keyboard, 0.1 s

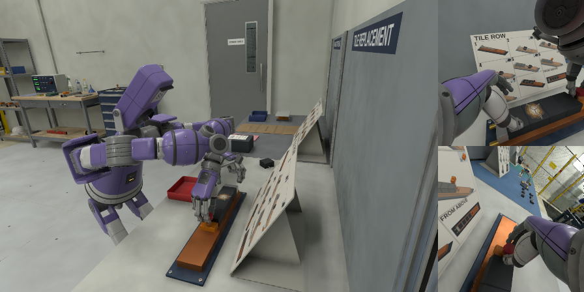R -56 480 679, 0 100 0, -46 0 -89, 25, tips 15 27 125, 24 67 126, 7 68 126, -10 40 66. L 18 460 866, 0 85 -53, -92 21 33, 68, tips 15 -5 124, 24 -88 126, 6 -88 125, -10 -40 66. Base. Camera 561, -2 35 94, 100 5 0

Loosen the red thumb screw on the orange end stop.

R> f1 s1 q5 x16 thumb 1 12 -4 index -1 -6 -2 middle -1 -5 -2
